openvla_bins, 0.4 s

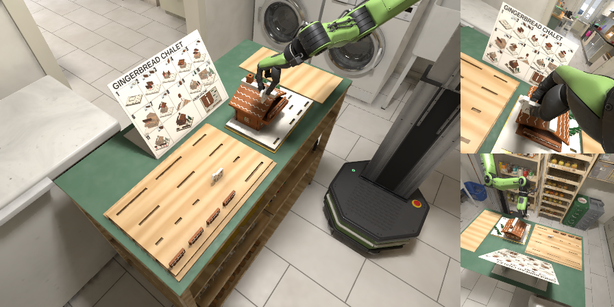R 113 -205 934, -9 71 70, -79 -47 39, 4, tips 15 36 125, 24 54 126, 6 56 125, -10 43 56. Base. Camera 836, -1 -62 -78

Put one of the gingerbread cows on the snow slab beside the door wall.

128 128 128 128 128 128 0 128 128 128 128 128 128 128 128 128 128 128 128 42 128 128
